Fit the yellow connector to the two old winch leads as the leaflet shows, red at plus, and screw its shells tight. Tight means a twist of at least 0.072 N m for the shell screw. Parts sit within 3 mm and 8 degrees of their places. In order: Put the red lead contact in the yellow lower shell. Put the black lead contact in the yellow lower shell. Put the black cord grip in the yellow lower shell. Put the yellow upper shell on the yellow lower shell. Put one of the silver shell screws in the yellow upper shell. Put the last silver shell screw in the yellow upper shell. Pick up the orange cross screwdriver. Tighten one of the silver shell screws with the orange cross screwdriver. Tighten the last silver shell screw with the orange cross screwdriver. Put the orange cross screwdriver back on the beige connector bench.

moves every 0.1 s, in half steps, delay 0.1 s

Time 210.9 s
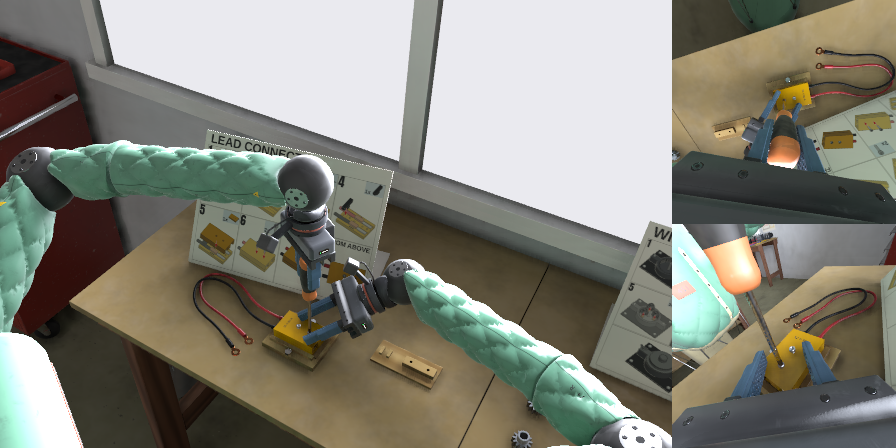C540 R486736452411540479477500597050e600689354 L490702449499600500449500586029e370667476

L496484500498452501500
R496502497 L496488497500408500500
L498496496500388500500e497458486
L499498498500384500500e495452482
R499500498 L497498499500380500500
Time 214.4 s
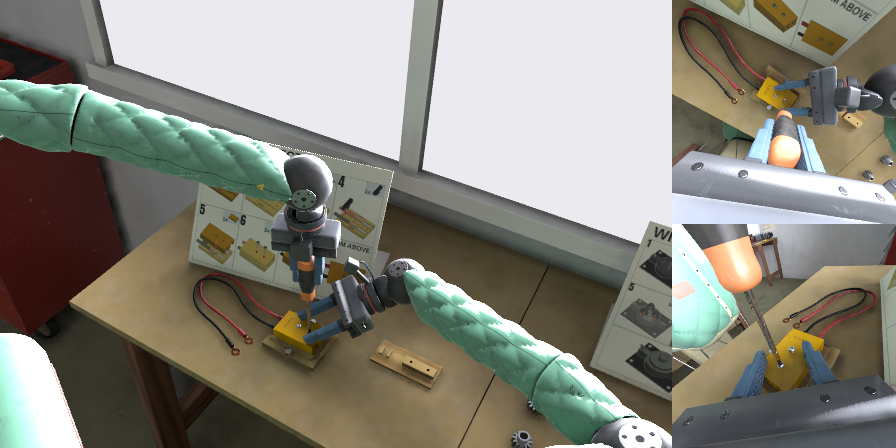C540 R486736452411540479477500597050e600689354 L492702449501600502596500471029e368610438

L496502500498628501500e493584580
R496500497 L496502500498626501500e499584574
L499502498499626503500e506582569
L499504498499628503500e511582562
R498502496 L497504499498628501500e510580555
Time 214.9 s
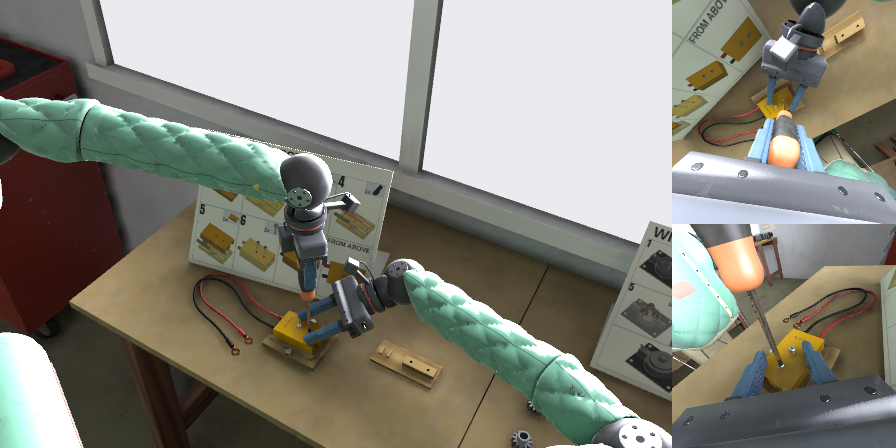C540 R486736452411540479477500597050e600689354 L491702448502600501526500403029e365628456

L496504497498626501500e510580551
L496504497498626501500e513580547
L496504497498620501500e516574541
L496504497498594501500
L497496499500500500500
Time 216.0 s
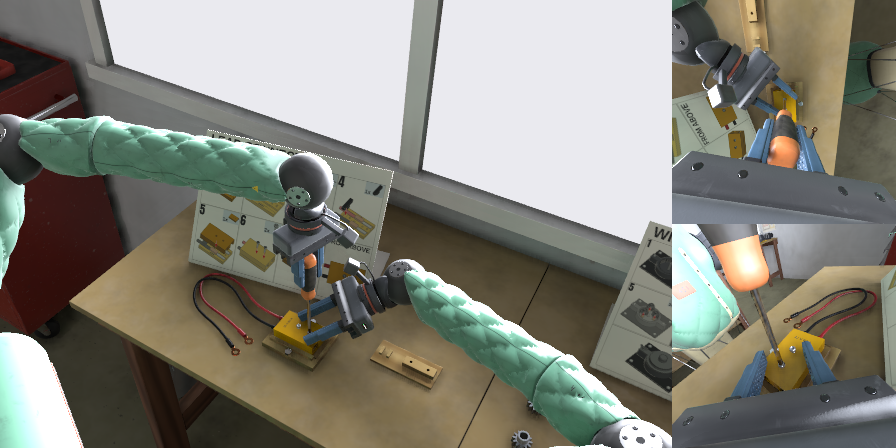C540 R486736451411540479477500597050e600689354 L490702449502600499426501433029e365645467

R497500499 L497502499500512500500
L497502499500520500500
L497502499500526500500
R496502497 L497502499500530500500e509518509
L497502499500530500500
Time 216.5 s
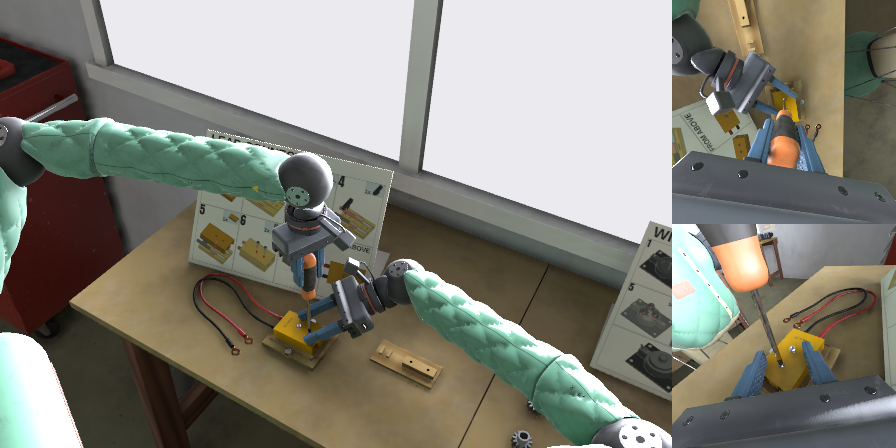C540 R486736452411540479477500597050e600689354 L490702449502600499418501443029e365647468

L496500497502530499500
L497496499500500500500
hold
hold
hold
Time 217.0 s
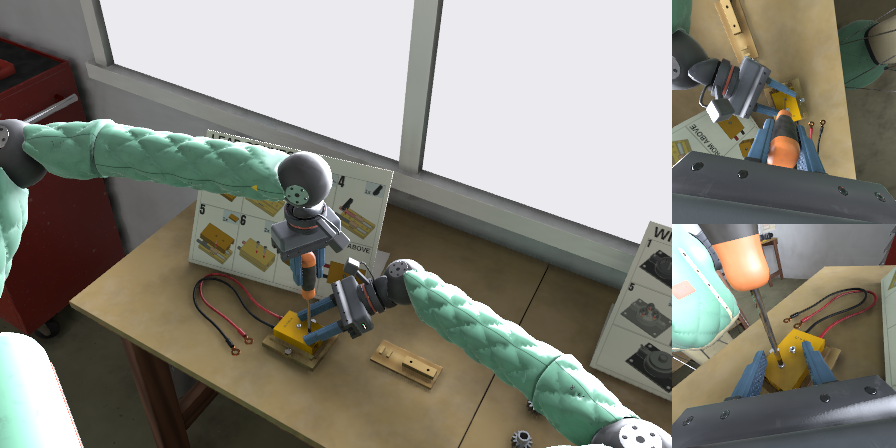C540 R486736451411540479477500597050e600689354 L490702449502600498412501452029e365648469

hold
L496498497502498499500
L497496499500490500500
L499494498500484500500
L499490498500486500500
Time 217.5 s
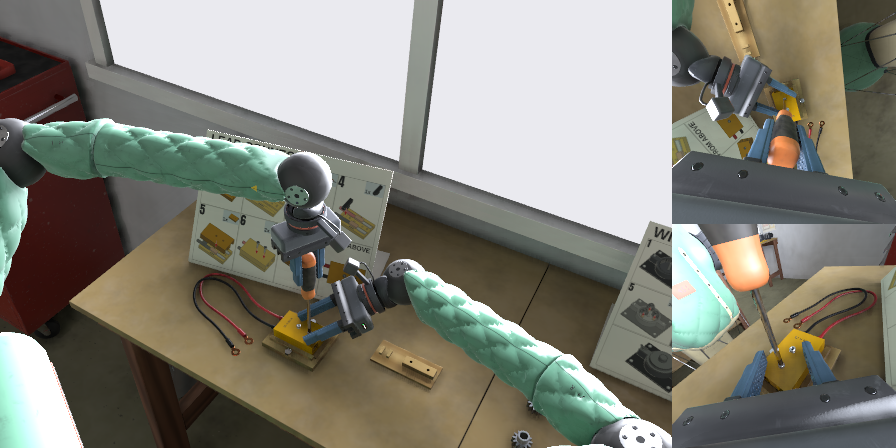C540 R486736451411540479477500597050e600689354 L490702449502600498414501448029e365648469

L496486497
L495480498
R497500499 L496480497500498500500
L497486499500488500500
L496492500500474500500
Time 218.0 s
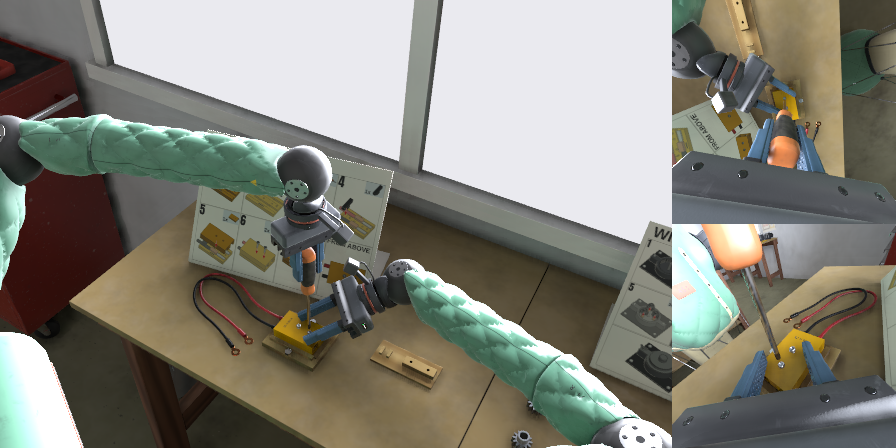C540 R486736452411540479477500597050e600689354 L490699449502600499417501444029e365646468

R496502497 L495494503500450500500e501478488
R496502497 L494496501500426500500e501464479
L492496502500404500500e500456473
L490498503500394500500e498456470
L487498500502392499500e499452467
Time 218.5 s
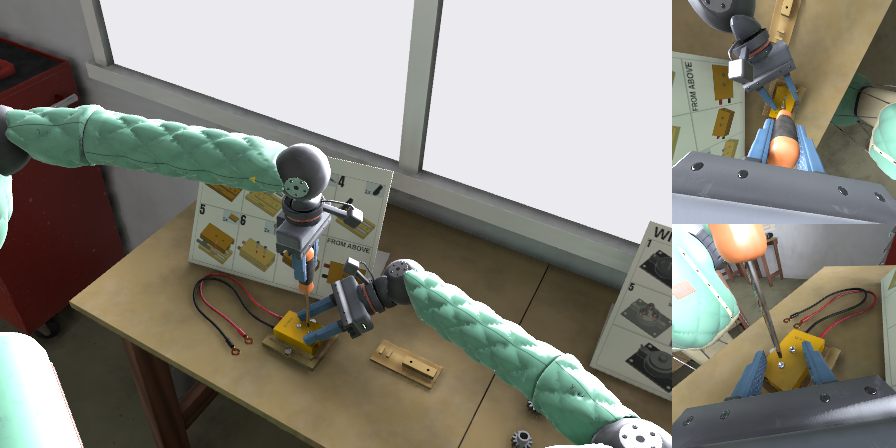C540 R486736451411540479477500597050e600689354 L489698449502600499456500410029e363637463

L487498502500388500500e502450463
L489496501500388500500e507448461
L492498502500390500500e513452460
L492498502500388500500e515448454
L490496503500388500500e516450452
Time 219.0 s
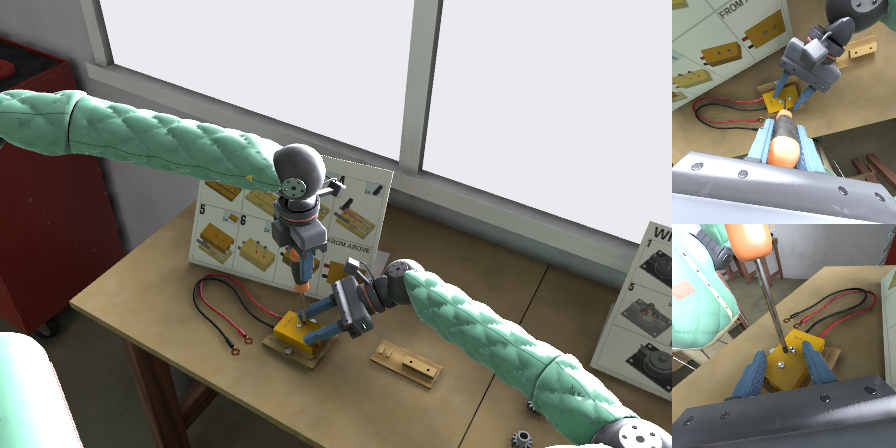C540 R486736451411540479477500597050e600689354 L488699450501600501558500419029e362623452

L488494504500390500500e519450448
L487496502500392500500e522452446
L489498501500398500500e526456449
L491498500500408500500e529462454
L493496499500436500500e527476469
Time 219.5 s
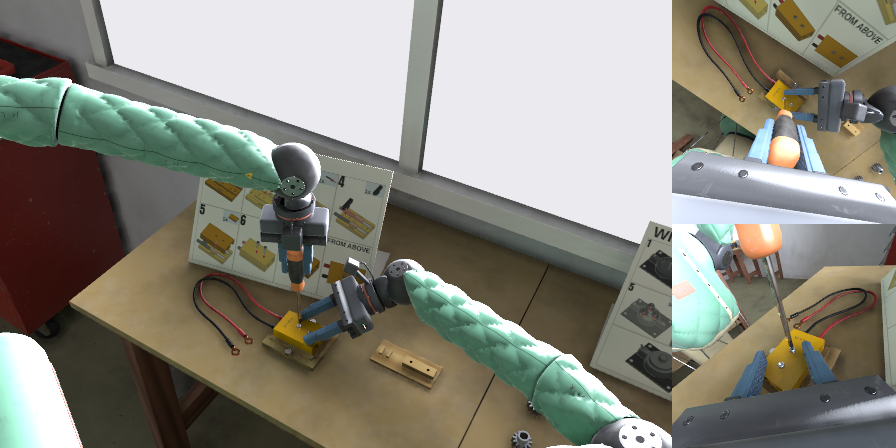C540 R486736451411540479477500597050e600689354 L487699452500600501600500492029e364608437

R497500499 L493496499500460500500
L496498500500480500500
R497502499
hold
hold
L498498496
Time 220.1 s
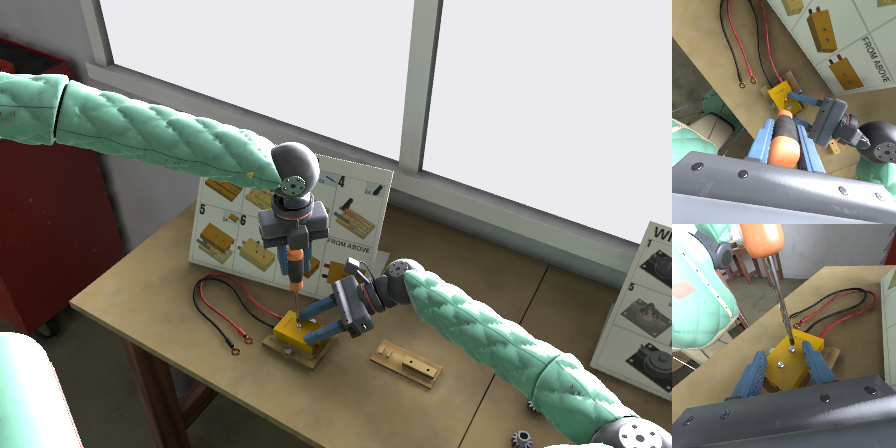C540 R486736452411540479477500597050e600689354 L486699453499600501596500527029e366603431

L498500496500502500500
R496500497 L499508498500512500500
L499514498500528500500
R496502497 L499508498500566500500
L497500499500602500500e491562572
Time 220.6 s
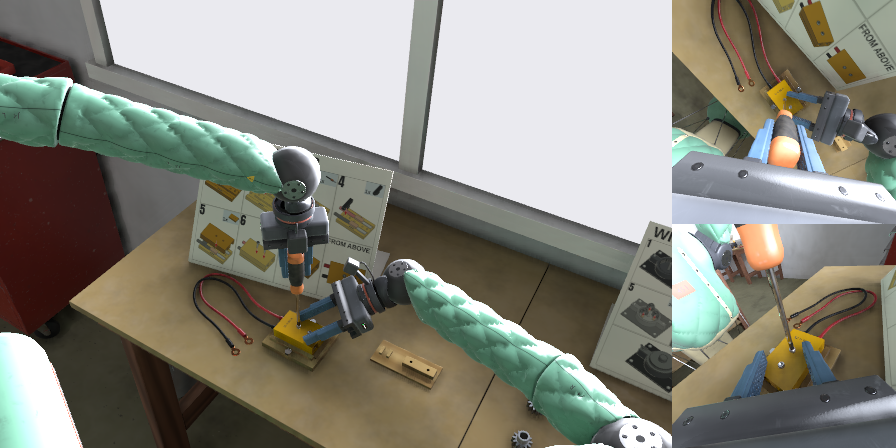C540 R486736451411540479477500597050e600689354 L486701452499600501598501517029e366605433

L497500499500622500500e489574580
L496500500499628498500e489580580
L496500502497626499500e491580576
L497498499500624500500e497578569
R498500496 L497498499500626500500e501578564
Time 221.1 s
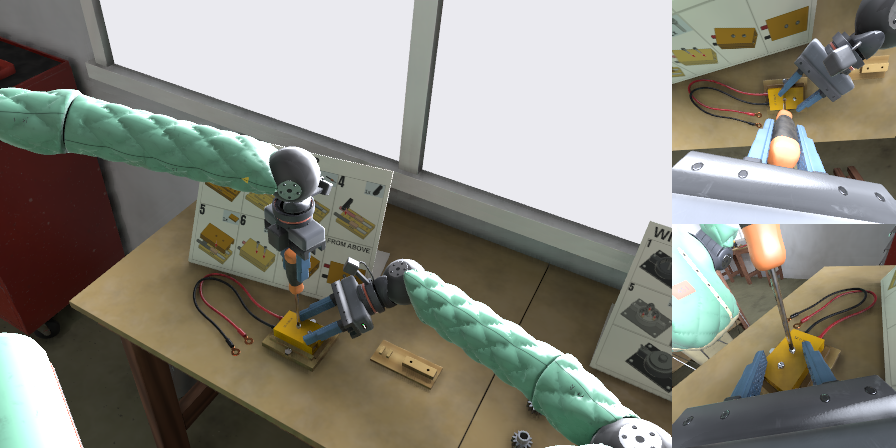C540 R485736452411540479477500597050e600689354 L486701452500600501558500419029e361621450

L497498499500628500500e503578559
L498498501498626501500e506578555
L496498497500626500500e507576550
L498498496500622500500e509570545
R497502499 L498498496500620500500e513568538
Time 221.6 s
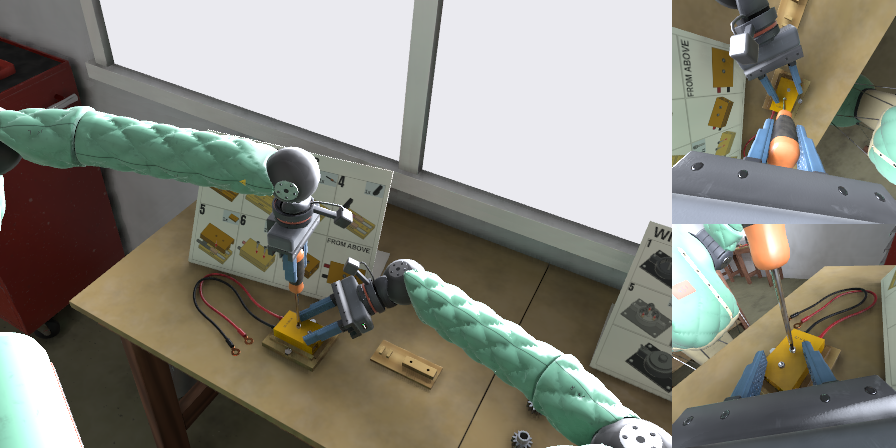C540 R486736451411540479477500597050e600689354 L485701451501600501452501412029e359638463

L499498498498620501500e516568537
L498500496498618501500e515568535
L498500496498620501500e516566532
R496500497 L497498495498622501500e517566529
L496498497496618502500e520564526
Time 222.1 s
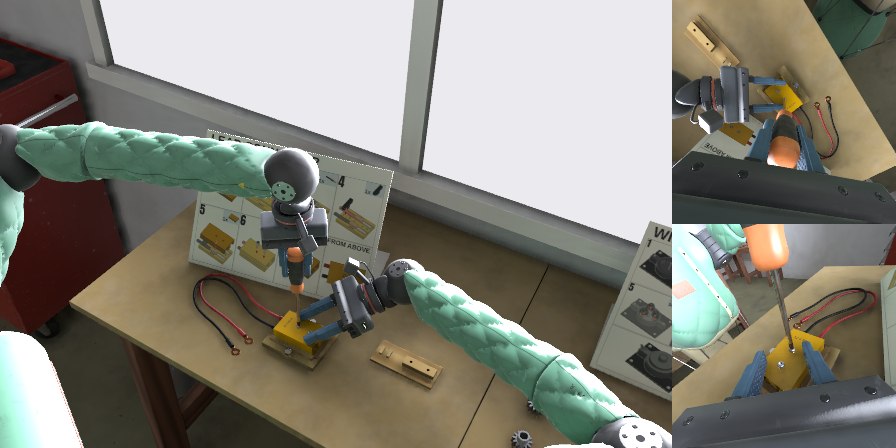C540 R486736452411540479477500597050e600689354 L484701452501600500400501501029e360653472

L496498497496620502500e521562523
R496502497 L497498495499620503500e522560521
L499500494499618503500e524556517
L498494496499588503500
R499500498 L497486499496532502500
